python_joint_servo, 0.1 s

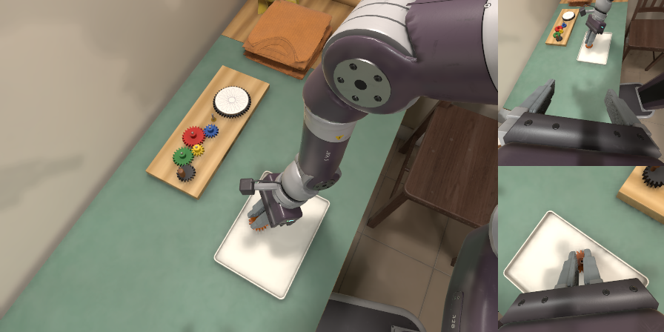R joints 24 42 67 73 130 31 -3, 406 -246 853, 43 24 -87, 48 -88 0, 15. L joints 15 47 -3 119 66 52 1, 430 123 1087, 7 -73 -68, -95 16 -27, 94. Torso joints 864. Base. Camera 349 -54 1542, 13 -41 -90, -98 -22 -5
right.servo_j([0.418, 0.741, 1.164, 1.273, 2.274, 0.542, -0.054])
right.gripper.move(0.015)
left.servo_j([0.268, 0.820, -0.061, 2.075, 1.148, 0.916, 0.010])
left.gripper.move(0.094)
torso.move(0.864)
base.move(0.000, 0.000, 0.000)

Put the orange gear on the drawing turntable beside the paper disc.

right.servo_j([0.420, 0.715, 1.161, 1.297, 2.264, 0.538, -0.046])
right.gripper.move(0.000)
